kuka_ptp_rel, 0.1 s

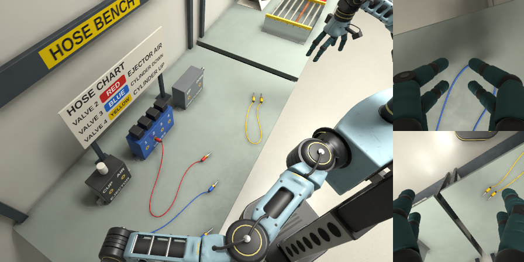R joints 103 46 -69 107 -71 115 157, 404 -177 315, 0 0 -100, 0 100 0, 112, tips 19 -66 131, 19 66 131, -19 66 131, -19 -66 131. L joints 98 114 -106 59 -101 71 -38, 121 817 64, -7 26 -96, 97 25 0, 26, tips 19 21 131, 19 -21 131, -19 -22 131, -19 22 131. Torso joints 704. Base. Camera -45 647 913, 49 -28 -82, -48 -87 1

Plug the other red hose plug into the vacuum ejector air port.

R: PTP_REL {A1 0.01, A2 -0.04, A3 -0.01, A4 0.01, A5 0.01, A6 0.00, A7 0.05}
L: PTP_REL {A1 -0.18, A2 0.05, A3 0.34, A4 0.28, A5 0.07, A6 0.38, A7 0.30}
L: GRIP(25.4)
